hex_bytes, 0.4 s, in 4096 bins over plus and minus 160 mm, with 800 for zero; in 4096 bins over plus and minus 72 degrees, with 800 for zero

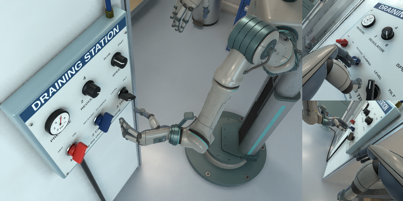R 139 651 744, 0 100 0, -80 0 -60, 93, tips 15 -10 122, 21 103 119, 4 105 123, -13 105 119, -28 101 98. L -65 766 444, -69 1 72, 72 4 69, 42, tips 15 -19 122, 21 -76 123, 4 -76 123, -13 -76 119, -27 -78 107. Camera 864, 0 84 55, 100 0 0

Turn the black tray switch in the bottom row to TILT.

8008008008008008000008008008008008008008008008008008008008008008007D9A009298088D73FFB5B8077B280380083280080983180180084880080184980E
